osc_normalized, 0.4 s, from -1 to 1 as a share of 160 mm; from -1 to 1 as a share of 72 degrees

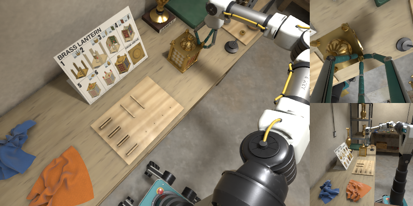R 382 -719 944, 0 0 -100, -90 -44 0, 22, tips 0 -20 199, 14 7 199, -14 8 199. Base. Camera 231 21 1808, 16 -34 -93, -80 -60 9

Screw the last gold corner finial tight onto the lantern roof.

[0.003, 0.000, 0.002, -0.001, 0.001, 0.714, 0.69, 0.000, 0.009, 0.000, 0.016, 0.014, -0.001, -0.010, 0.007, 0.000, 0.000, 0.000, 0.000]
